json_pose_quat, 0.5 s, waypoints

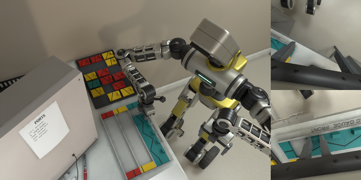R 348 -156 33, 4 -2 -100, 33 94 0, 21. L 309 208 197, 0 0 -100, 0 100 0, 110. Base. Camera 872 309 1176, -42 -44 -80, -72 69 1
{"right": {"position": [0.348, -0.156, 0.033], "rotation": [0.022, 0.167, 0.986, -0.005], "gripper": 0.021}, "left": {"position": [0.309, 0.208, 0.197], "rotation": [0.001, 0.000, 1.000, 0.000], "gripper": 0.110}, "base": [0.000, 0.000, 0.000]}

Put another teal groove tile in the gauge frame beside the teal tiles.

{"right": {"position": [0.347, -0.155, 0.030], "rotation": [0.008, 0.164, 0.986, 0.002], "gripper": 0.000}, "left": {"position": [0.309, 0.209, 0.197]}}
